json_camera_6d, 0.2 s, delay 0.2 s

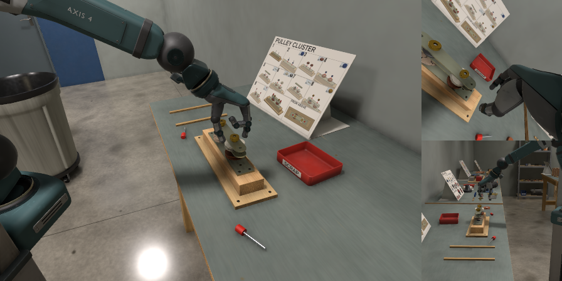R 55 -13 659, 11 91 40, 95 -21 23, 26, tips 15 18 124, 15 75 125, 6 44 74. Base. Camera 505, -7 -86 -51
{"arm": {"position": [0.055, -0.013, 0.659], "rotation": [-0.295, -0.354, 0.887, 0.950, -0.211, 0.231], "gripper": 0.026, "thumb": [0.015, 0.018, 0.124], "index": [0.015, 0.075, 0.125], "middle": [0.006, 0.044, 0.074]}, "base": [0.000, 0.000, 0.000]}

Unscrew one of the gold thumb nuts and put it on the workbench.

{"arm": {"position": [0.059, -0.040, 0.703], "rotation": [-0.272, -0.442, 0.855, 0.959, -0.195, 0.205], "gripper": 0.026, "thumb": [0.015, 0.018, 0.124], "index": [0.015, 0.076, 0.125], "middle": [0.006, 0.044, 0.074]}, "base": [0.000, 0.000, 0.000]}
